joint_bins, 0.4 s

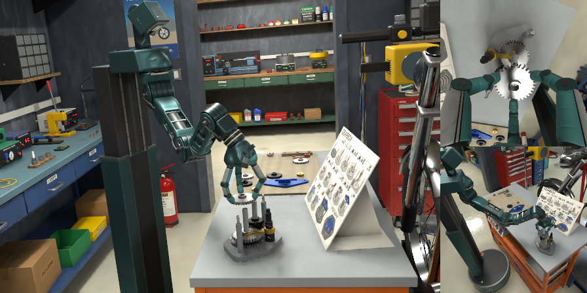R joints 34 57 72 26 -97 148, 590 -282 160, -1 0 -100, -99 -16 1, 63, tips 0 -35 151, 36 21 152, -37 21 152. Torso joints 658. Base. Camera 1264 -1413 633, -53 81 -24, 85 53 -9

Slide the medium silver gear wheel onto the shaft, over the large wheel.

130 140 92 128 150 117 83 128 128 128 128 128 128 128 128 128 128 128 128 128
